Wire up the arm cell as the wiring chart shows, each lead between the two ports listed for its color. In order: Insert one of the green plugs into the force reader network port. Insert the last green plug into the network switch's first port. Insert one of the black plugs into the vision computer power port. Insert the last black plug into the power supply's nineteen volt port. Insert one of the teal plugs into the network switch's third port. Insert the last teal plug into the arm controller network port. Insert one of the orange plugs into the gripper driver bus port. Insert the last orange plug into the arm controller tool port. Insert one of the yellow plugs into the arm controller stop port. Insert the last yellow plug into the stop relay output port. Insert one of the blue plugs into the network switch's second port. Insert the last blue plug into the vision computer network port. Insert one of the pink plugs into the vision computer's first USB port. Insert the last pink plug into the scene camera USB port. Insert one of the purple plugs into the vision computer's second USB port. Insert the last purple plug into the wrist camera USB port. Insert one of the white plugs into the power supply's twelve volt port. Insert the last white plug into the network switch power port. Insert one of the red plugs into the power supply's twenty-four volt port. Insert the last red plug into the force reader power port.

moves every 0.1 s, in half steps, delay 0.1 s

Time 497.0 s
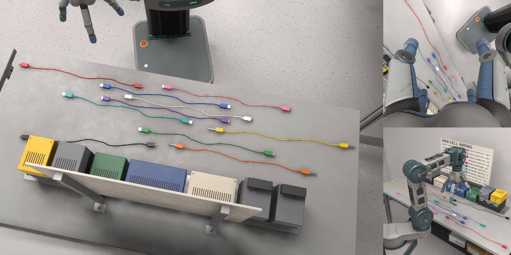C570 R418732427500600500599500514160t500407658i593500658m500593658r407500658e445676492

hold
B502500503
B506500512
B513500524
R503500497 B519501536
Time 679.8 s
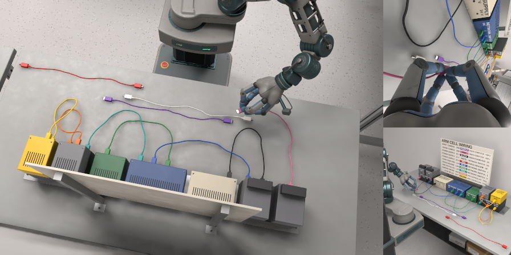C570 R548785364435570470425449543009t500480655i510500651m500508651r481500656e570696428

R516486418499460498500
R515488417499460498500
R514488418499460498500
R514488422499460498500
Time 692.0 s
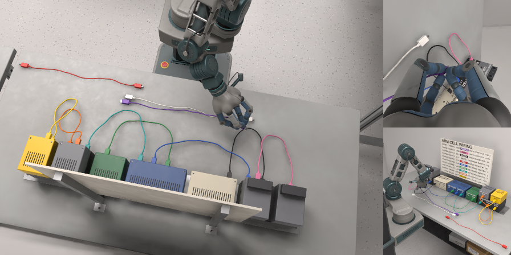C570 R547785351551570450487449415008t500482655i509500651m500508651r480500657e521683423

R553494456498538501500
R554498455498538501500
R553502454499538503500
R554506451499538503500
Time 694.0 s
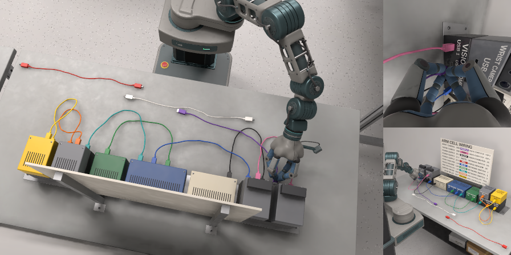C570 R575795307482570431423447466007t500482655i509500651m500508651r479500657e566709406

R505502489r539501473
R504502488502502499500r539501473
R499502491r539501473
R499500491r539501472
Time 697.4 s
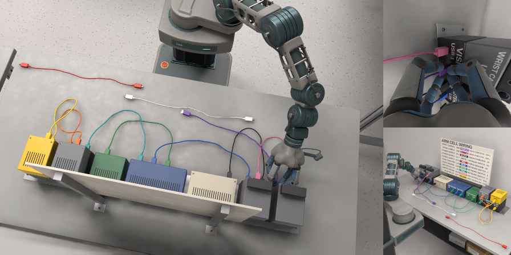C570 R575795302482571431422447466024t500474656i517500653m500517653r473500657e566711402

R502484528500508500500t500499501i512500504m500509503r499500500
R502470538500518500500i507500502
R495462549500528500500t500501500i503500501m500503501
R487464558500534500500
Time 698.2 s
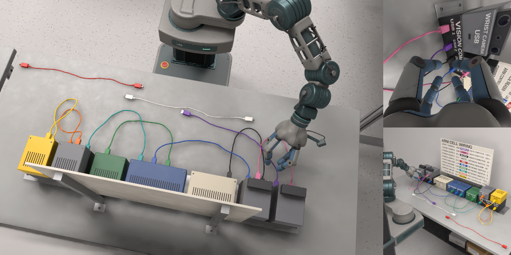C570 R570785322460570441415448496039t500471657i530500658m500529657r471500657e572706415

R444492560499542503500
R439496557499540503500
R433496554500540500500
R429498552500540500500
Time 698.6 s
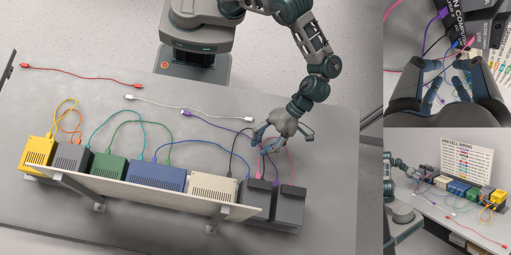C570 R557783335445570455417448521039t500471657i530500658m500529657r471500657e571705418

R424498548500540500500
R423500546500540500500
R421502545500540500500
R424502541500540500500e480508485
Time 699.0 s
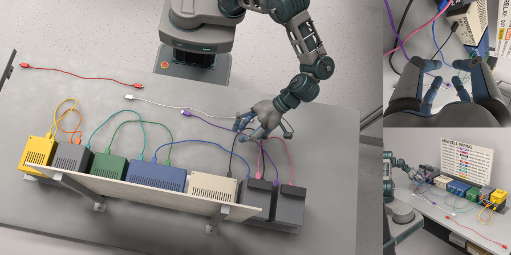C570 R541783346434570472426449544039t500471657i530500658m500529657r471500657e567703416

R427502538501540502500
R432504539501540502500
R437508539498540501500
R440510537498538501500
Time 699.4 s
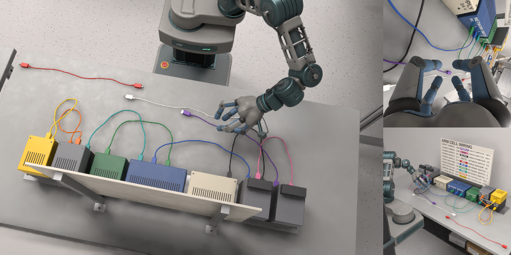C570 R525784355429570493443449564039t500471657i530500658m500529657r471500657e563705412

R442514535500538500500
R445520533500538500500
R448528531500536500500
R452536529501534502500
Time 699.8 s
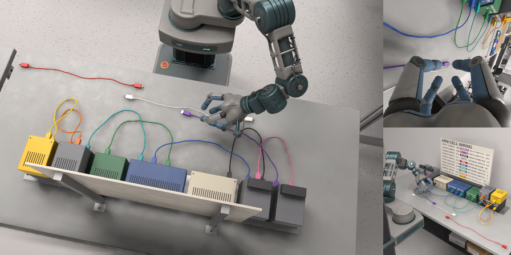C570 R513787363430570512464449578039t500471657i530500658m500529657r471500657e557707406

R460540523501526502500
R469538514500518500500
R484522509499510498500
hold
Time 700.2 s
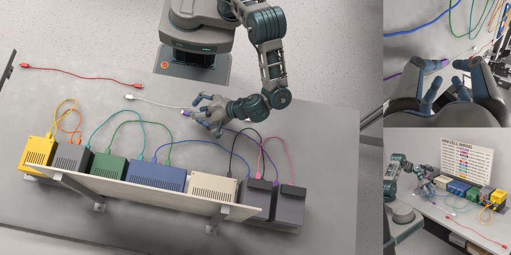C570 R505795368432569525478449583039t500471657i530500658m500529657r471500657e553711402

R500500500
hold
R498502501
R490504502
R482508505
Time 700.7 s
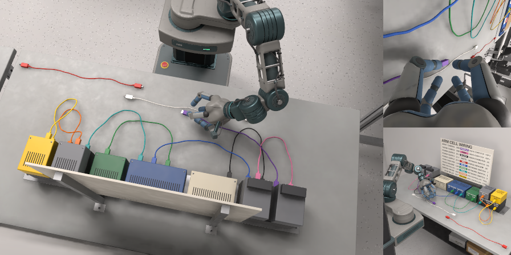C570 R505796368433570525479449584039t500471657i530500658m500529657r471500657e552711402

R471514508501498502500
R468520510
R472522509
R480520506
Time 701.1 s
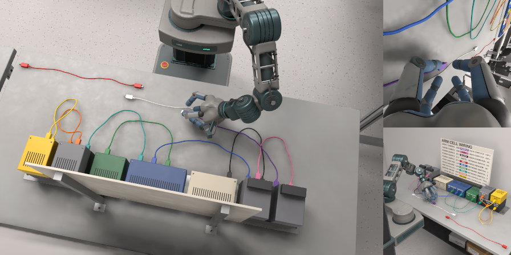C570 R499799370432569525478449583039t500471657i530500658m500529657r471500657e550712401

R488518504
R494514502
R498508501
hold
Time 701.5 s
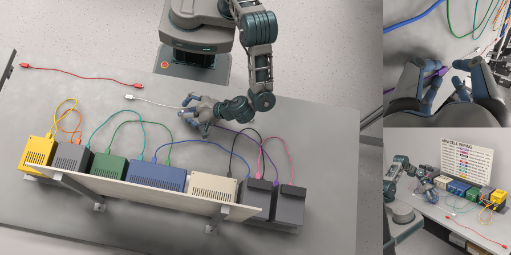C570 R496803371432569525478449583038t500472657i530500658m500529657r472500657e549714401

hold
Rt500504501i494500500m500496501r504500501
hold
Rt500504500m500495500r504500500
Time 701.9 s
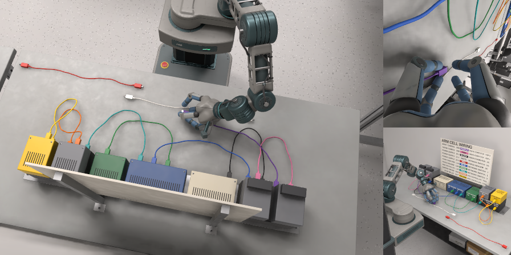C570 R496803371432569525478449583032t500475658i526500658m500526658r475500658e549714401

Rt500504500i494500500m500494500r505500500
Rt500508497i488500495m500488495r512500495
Rt500513494i480500490m500481490r520500490
Rt500513493i482500490m500482490r520500489
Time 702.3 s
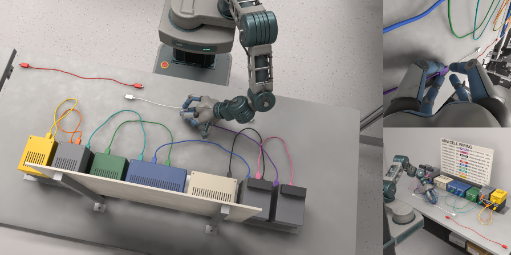C570 R496803371432569525478449583017t500479657i514500654m500515654r479500657e549714401

Rt500511494i491500494m500491494r517500491
Rt500510495i496500498m500496498r516500492
Rm500495498
Rt500511495i494500497m500494497r518500491
R500498500t500514493i490500494m500489494r522500488
R500486500500494500500t500516492i487500492m500487492r525500486
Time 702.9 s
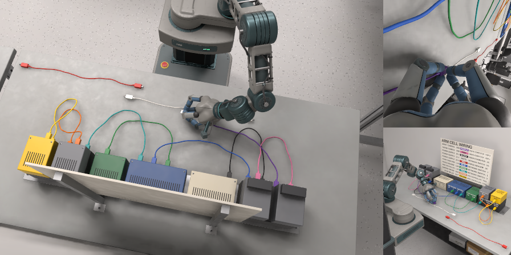C570 R496803371432569525478449583012t500480656i510500652m500511652r480500656e549714401

R503470498500488500500t500517491i486500491m500486491r526500484
R511454495500480500500r527500484
R521444488500474500500i485500490m500485490r527500483
R532438480500468500500t500518490m500484489r528500482
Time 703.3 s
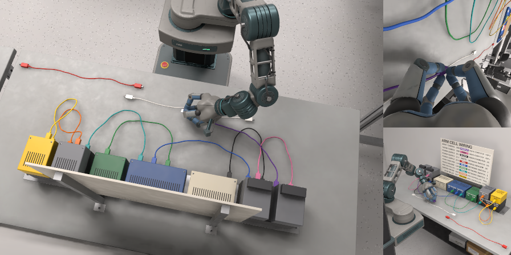C570 R498795370430569517469449580011t500480656i509500651m500510651r480500656e550706408

R542438473500464500500i484500489
R552440469500464500500t500519490m500483489r529500482e524472545
R560444463500464500500t500519489i483500488m500483488r530500481e524478542
R565448460500464500500i483500487m500482487e523478533
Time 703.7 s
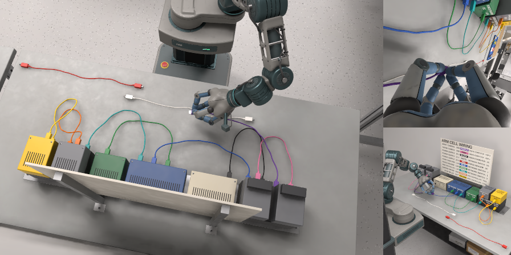C570 R508782363428570498449449569010t500480656i509500651m500509651r480500656e555699418

R570454457500464500500t500520489i482500487r531500480e524486527
R576462452500464500500m500481487r532500479
R582468450500462500500t500522488i480500485m500479485r534500477
R585476446500464500500t500522487i479500484m500479484r534500476
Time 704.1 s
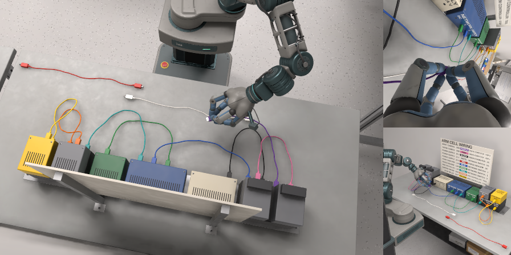C570 R524773353432570479432449552010t500480656i509500651m500509651r480500656e560697423

R586482445500464500500m500478484r535500476
R586490445500464500500
R588496444499464498500
R586502445499464498500
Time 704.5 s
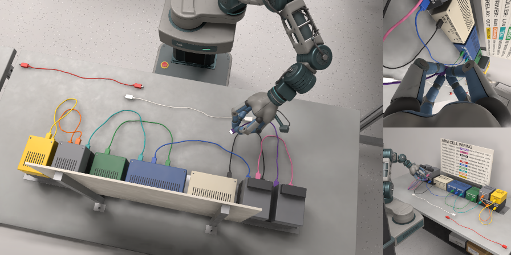C570 R543769341440570461420449532009t500481655i508500651m500509651r480500656e566698422

R587506447499464498500
R583510448499464498500
R578516451500462500500
R572518453500462500500
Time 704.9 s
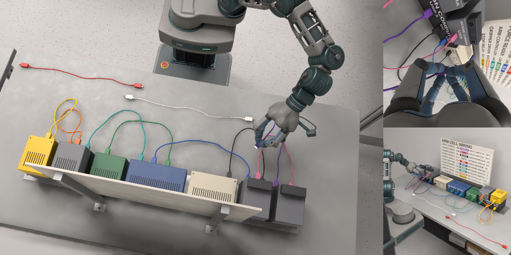C570 R562771329452570447414449510009t500481655i508500651m500509651r480500656e570701419

R567518453501462497500
R560520453501462497500e498512490
R552520452499464498500
R540520453499466498500
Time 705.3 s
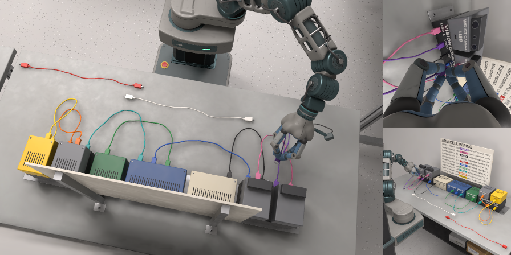C570 R577775318469571436415449485009t500481655i508500651m500509651r480500656e570704416

R527518452499468498500
R513516455501474497500
R504510461502480499500
R498504477
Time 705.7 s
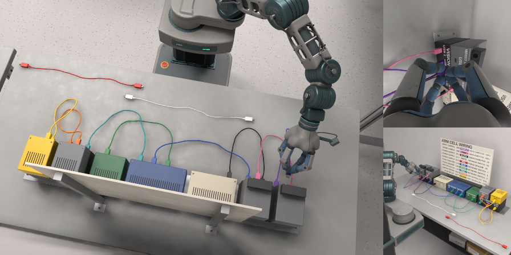C570 R583779308483571431420450468009t500481655i508500651m500509651r480500656e567705411

R498502494499496498500
hold
hold
hold
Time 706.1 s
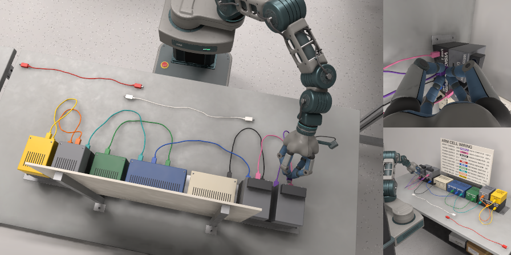C570 R583779306486571431421450465009t500481655i508500651m500509651r480500656e566705410

R500498490502502499500
R501498480503502498500
R498500480
R496500488
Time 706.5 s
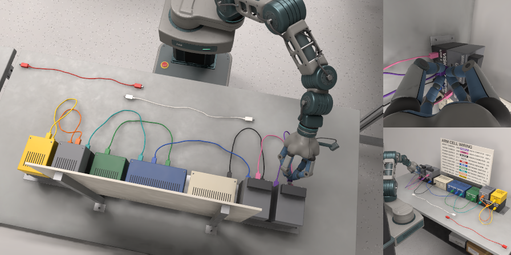C570 R583779303486572432420451466009t500481655i508500651m500509651r480500656e566707407

R499498491499500498500
R499500491
R499500491
R498500490
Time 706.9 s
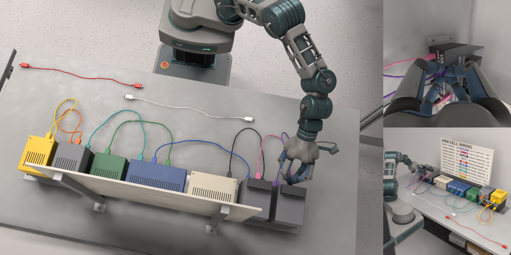C570 R583779302486572432420452466009t500481655i508500651m500509651r480500656e566707406

hold
hold
Rr535500475
R497500492
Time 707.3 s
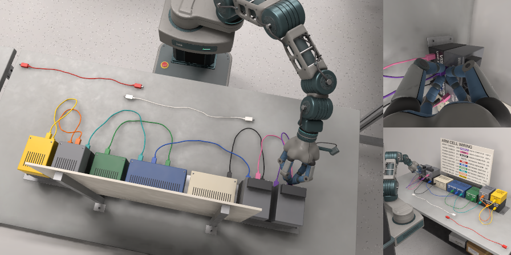C570 R583779301486572432420452465009t500481655i508500651m500509651r480500656e566708406

R496500488
R496502481
R495502475
R495502475
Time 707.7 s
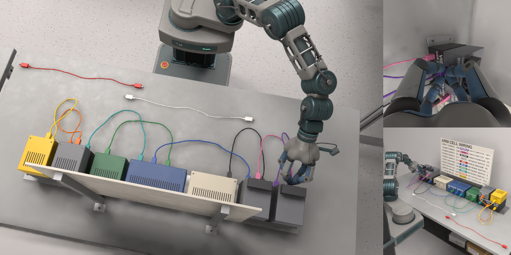C570 R583779301486572432420452465009t500481655i508500651m500509651r480500656e566708405

R494502477
hold
R495500489
R497500495
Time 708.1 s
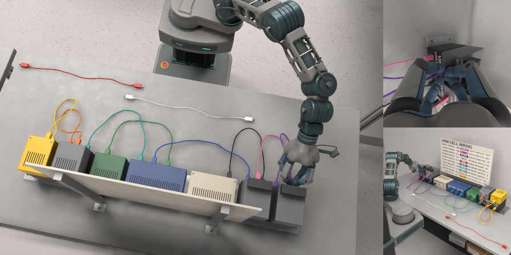C570 R583779300486572432420452465009t500481655i508500651m500509651r480500656e566709404

R498500501
R499500503
R499500503
hold
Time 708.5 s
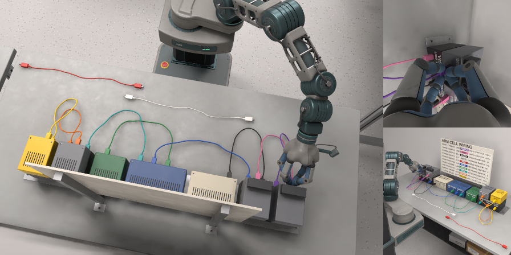C570 R582779300486572432420452466009t500481655i508500651m500509651r480500655e566708405

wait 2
R497500499t500517490i483500488m500483488r527500483
R499500498t500506497i494500496m500494496r510500495
R499498498t500499500i501500500m500501500r499500500
Rt500497500i503500500m500503500r497500500
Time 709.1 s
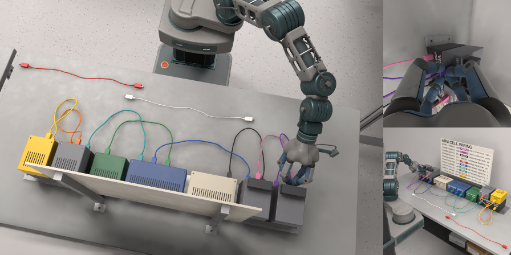C570 R582779300486572432420451466012t500479656i510500651m500511651r479500656e566708405

R499500503t500496500i504500500m500504500r496500500
R502502506t500493501i511500503m500511503r494500501
R505500514t500492502i513500505m500513505r493500501
R504496519t500495502i513500505m500512505
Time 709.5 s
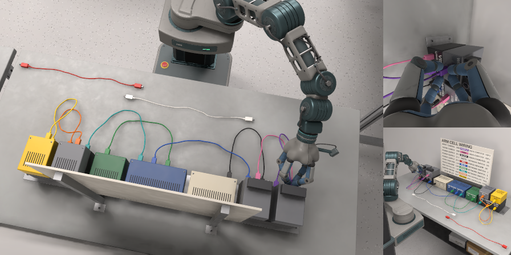C570 R583779301486572432420452466029t500472657i519500654m500520654r473500657e566707406

R501486526500492500500t500499501i509500503m500508503r498500501
R501476533500482500500i506500502m500505502
R496472544500474500500
R490474553500468500500
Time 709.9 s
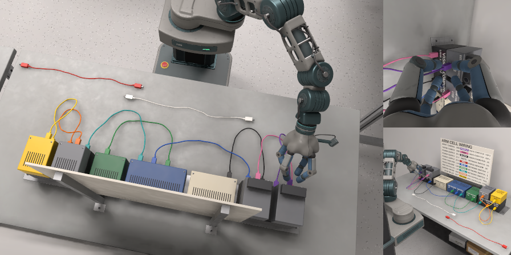C570 R583775308494571430424451457038t500471658i528500657m500528657r470500658e562699413

R483484556500466500500m500501500
R475492556500464500500m500501500e451456549
R469502553501462502500e449466542
R464506554500462500500
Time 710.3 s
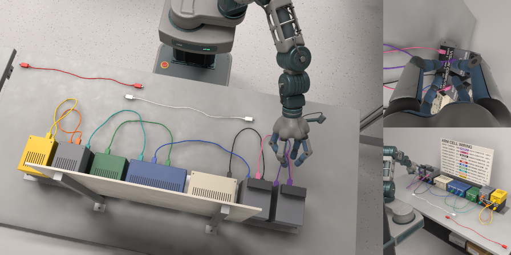C570 R579773321512571431439450438039t500471658i529500657m500529657r470500658e552689424

R459512553502462499500
R455516555502462499500
R451518556500462500500
R448518555500460500500
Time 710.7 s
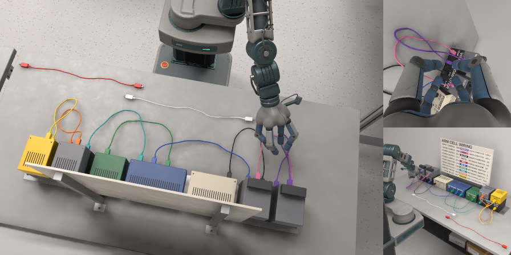C570 R570776333531571436458450424039t500471658i529500657m500529658r470500658e540684429

R445518555502460499500
R444520553502462499500
R444520553502462499500
R444520553502460499500
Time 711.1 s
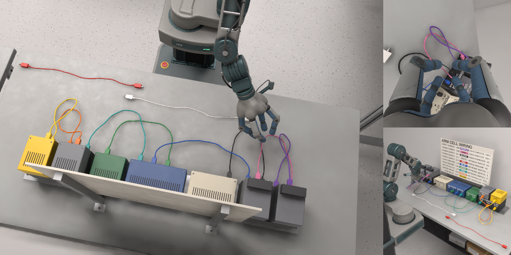C570 R559780346548571447481450416039t500471658i529500657m500529658r470500658e529683427

R446518549499460498500
R450518547499460498500e443514474
R454518546502460499500e447520476
R459518543502460499500
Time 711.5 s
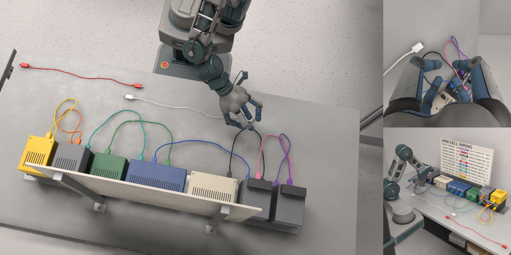C570 R549783357561570463506449414039t500471658i529500657m500529658r470500658e517685422

R466522538502460499500
R471526535502462499500
R482532530500464500500
R495536521500468500500
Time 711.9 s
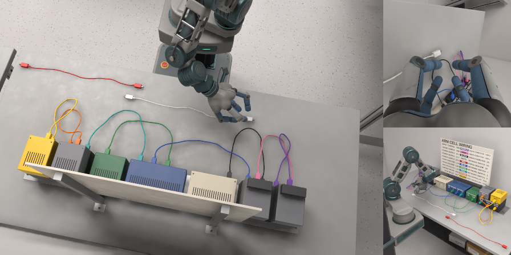C570 R544789365570569481529448419039t500471658i529500657m500529658r470500658e509690415

R508538512503474501500
R515536504503482501500
R511522502500490500500
hold
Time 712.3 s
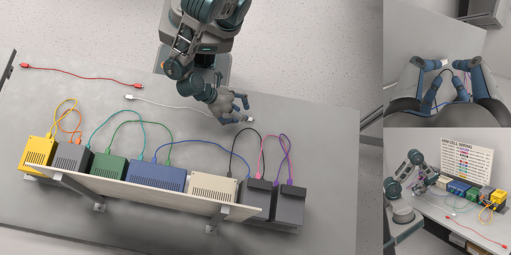C570 R546795367572569492540449424039t500471658i529500657m500529658r470500658e507695409

hold
hold
R510504500
R522510500
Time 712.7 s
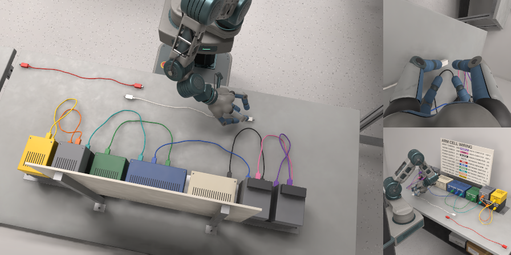C570 R547796367572569491540449424039t500471658i529500657m500529658r470500658e507695409

R530516498501500502500
R531518496
R528520498
R520522498
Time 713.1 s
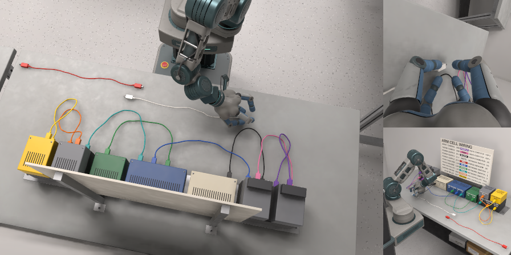C570 R553800366571570492541450424039t500471658i529500657m500529658r470500658e510697406

R512518499
R507514500
hold
R500504500t500499500
